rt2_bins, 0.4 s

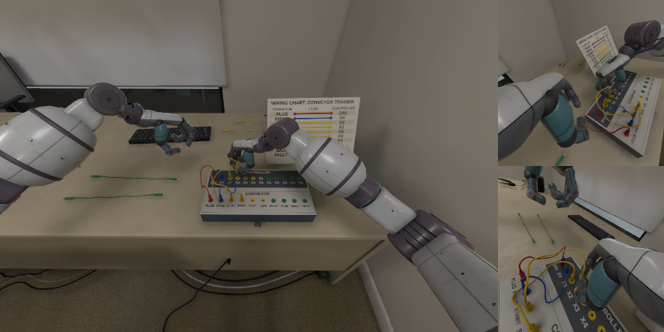R 731 47 102, -20 28 -94, 76 65 4, 0, tips 24 43 133, 28 68 135, 9 55 79. L 726 230 211, -22 -31 -92, -82 58 1, 13, tips 24 -35 134, 26 -81 135, 8 -54 93. Base. Head 0 45. Camera 225 0 629, 71 0 -71, 0 -100 0

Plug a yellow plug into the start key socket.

0 128 128 121 128 128 128 255 128 128 128 128 128 128 128 128 128 128 128 128 128 128 128 227 128 128 128 128 128 128 128 128 128 128 128 128 128 128
